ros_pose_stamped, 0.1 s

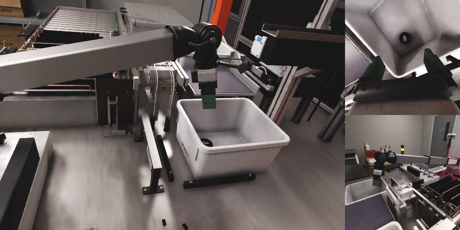R 59 -1332 209, -9 -26 -96, -93 38 -1, 94. Camera -502 -1025 537, 79 -27 -55, -24 -96 13
pose: {position: {x: 0.0592, y: -1.3322, z: 0.2094}, orientation: {x: 0.551, y: -0.822, z: 0.084, w: 0.113}}
gripper: {position: 0.0936}

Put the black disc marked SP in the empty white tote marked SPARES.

finished: true
